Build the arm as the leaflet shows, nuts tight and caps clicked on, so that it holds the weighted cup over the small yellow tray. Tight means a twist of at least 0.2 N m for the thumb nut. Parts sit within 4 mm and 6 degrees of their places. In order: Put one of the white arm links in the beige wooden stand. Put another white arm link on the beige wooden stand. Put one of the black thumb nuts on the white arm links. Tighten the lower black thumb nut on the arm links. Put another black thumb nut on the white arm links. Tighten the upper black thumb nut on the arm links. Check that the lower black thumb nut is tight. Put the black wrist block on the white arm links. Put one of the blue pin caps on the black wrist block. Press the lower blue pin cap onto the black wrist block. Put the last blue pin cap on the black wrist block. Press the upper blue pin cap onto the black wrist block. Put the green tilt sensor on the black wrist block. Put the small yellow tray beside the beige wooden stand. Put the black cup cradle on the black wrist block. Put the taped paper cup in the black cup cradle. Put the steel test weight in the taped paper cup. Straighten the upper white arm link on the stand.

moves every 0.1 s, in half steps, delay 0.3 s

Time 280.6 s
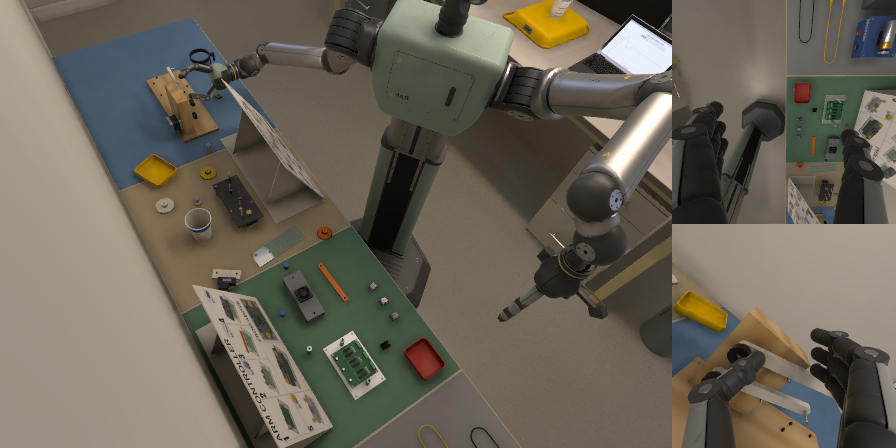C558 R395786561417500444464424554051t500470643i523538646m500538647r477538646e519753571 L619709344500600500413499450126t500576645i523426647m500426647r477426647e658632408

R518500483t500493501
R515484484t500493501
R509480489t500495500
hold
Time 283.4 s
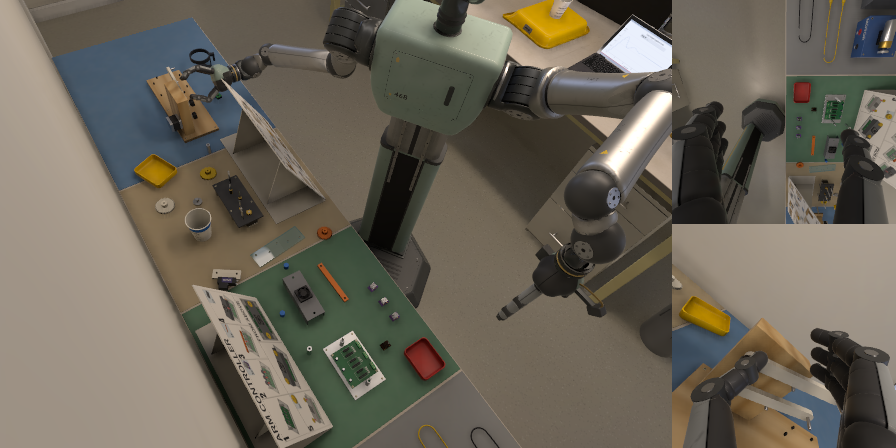C558 R398783557417500444464424553048t500473643i523538646m500538647r477538646e524754569 L619709345500600499413499450126t500576645i523426647m500426647r477426647e658632408

R498506509t500494501
R497512508t500494500
R497516508t500493500
R495518509
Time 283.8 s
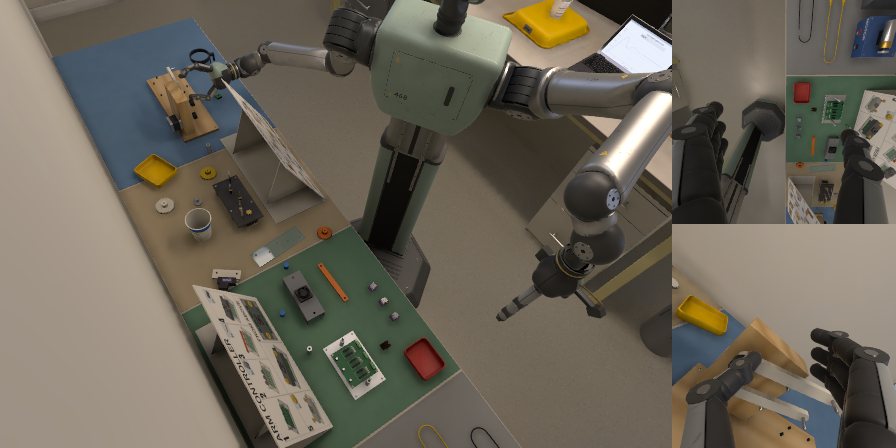C558 R397782558417500444464423553056t500465645i523538646m500538647r477538646e523754570 L619709344500600500413500450126t500576645i523426647m500426647r477426647e658632408

R495518509t500490501
R495518506t500488501
R498516503t500487501
R499516502t500486501
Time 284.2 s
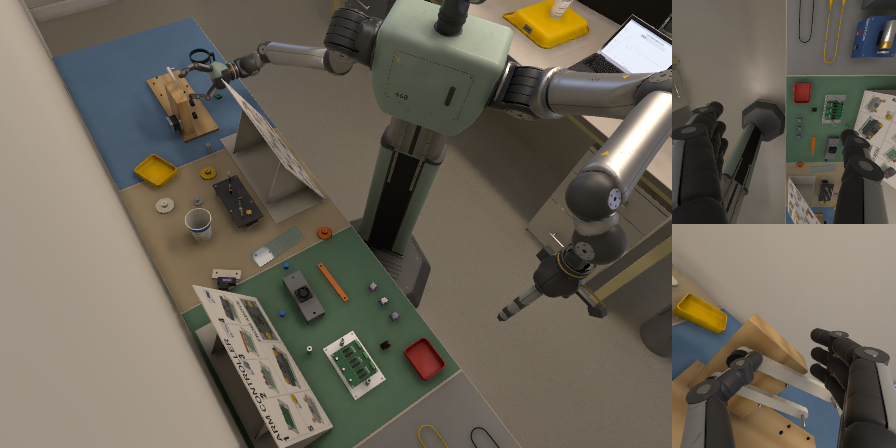C558 R396783560417500444464423553054t500467644i523538646m500538647r477538646e521753570 L619709344500600500413499450126t500576645i523426647m500426647r477426647e658632408

R500516500t500485501
R501516498t500484501
R504514495t500484501
R506514492
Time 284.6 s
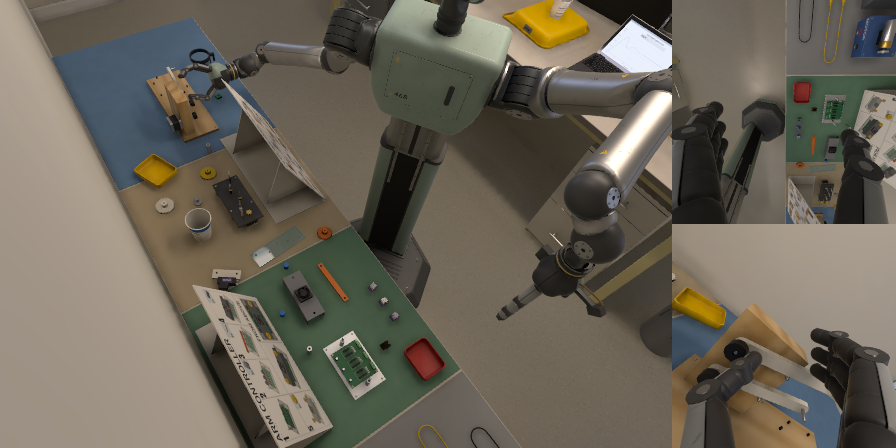C558 R395785561417500444464423553055t500466644i523538646m500538647r477538646e519752571 L619709344500600500413500450126t500576645i523426647m500426647r477426647e658632408

R507512490t500488500
R506510492t500493499
R506508492t500497499
R506508495t500503500
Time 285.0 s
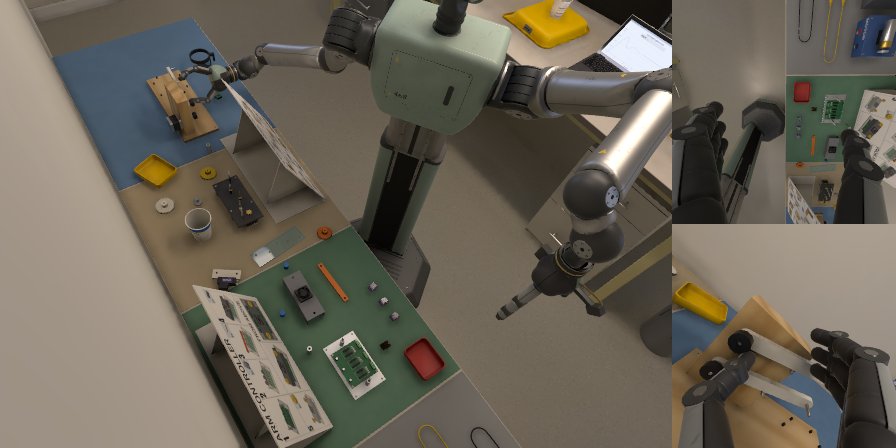C558 R395789562417500444464423553065t500456646i523538646m500538647r477538646e518752571 L619709345500600499413500450126t500576645i523426647m500426647r477426647e658632408

R508508496t500509500
R506508495t500510500
R506504495
R505496496
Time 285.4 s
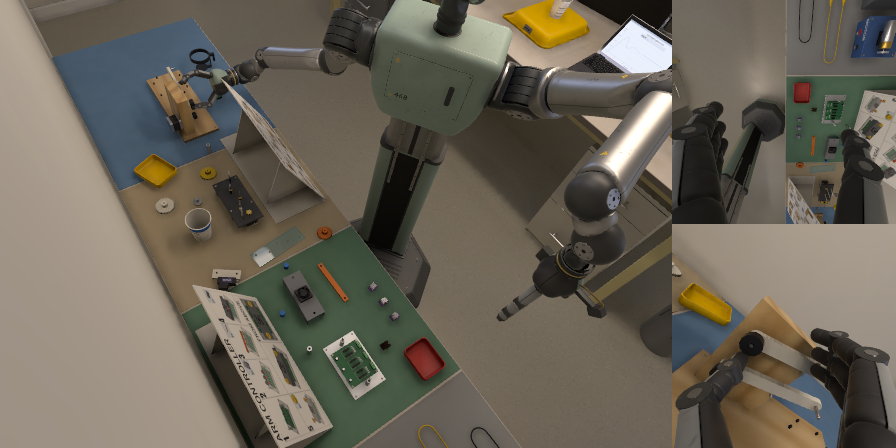C558 R395791560417500443464423553071t500450645i523538646m500538647r477538646e518753570 L619709344500600500413500450126t500576645i523426647m500426647r477426647e658632408

R505490496
R506490495
R506490495
R506486495t500502500
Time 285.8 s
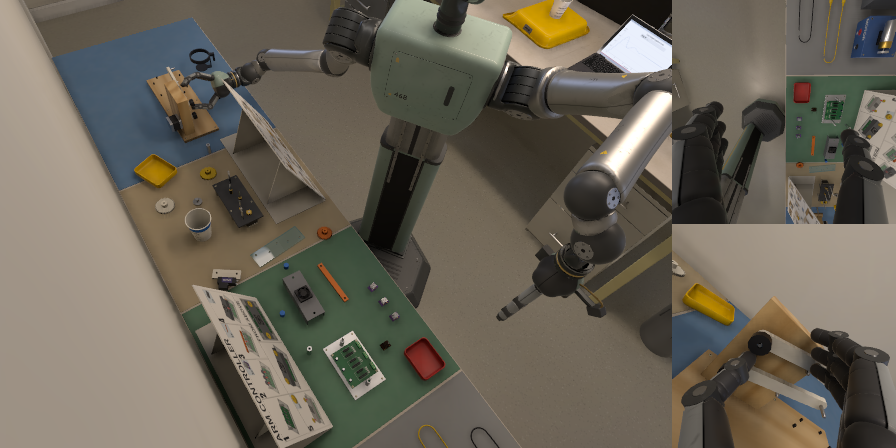C558 R396792559417500444464423553062t500459645i523538646m500538647r477538646e519754569 L619709344500600500413500450126t500576645i523426647m500426647r477426647e658632408

R506484495
R508484493t500505500
R508482493
R506482495t500509499
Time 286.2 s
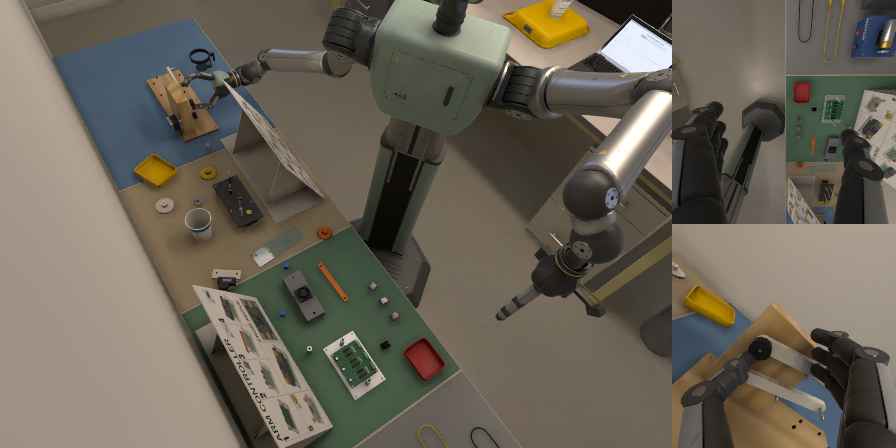C558 R397790557417501444463423553064t500457645i523538646m500538647r477538646e521754569 L618709344500600500413500450126t500576645i523426647m500426647r477426647e658632408

R504484498t500510499
R502486501t500512499
R501484506t500513499
R498486509t500513499
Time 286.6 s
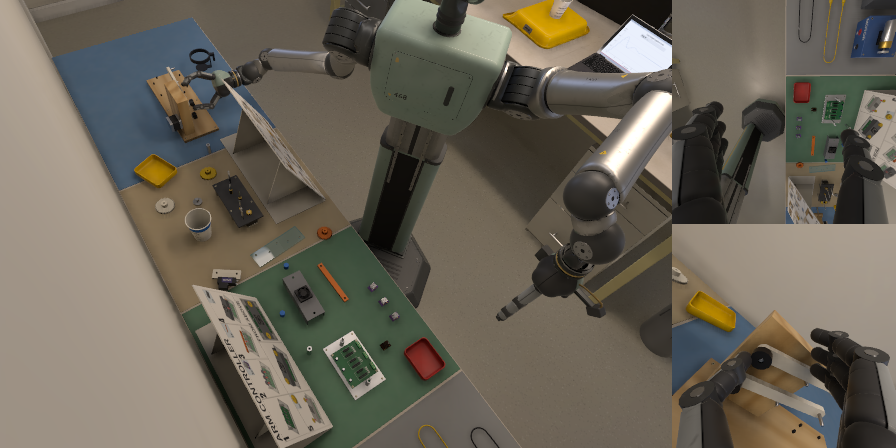C558 R398788556418501443463423553067t500454645i523538646m500538647r477538646e524755568 L619709344500600500413500450126t500576645i523426647m500426647r477426647e658632408

R497486510t500514499
R495488514t500515499
R495492516t500514499
R494496518t500511499
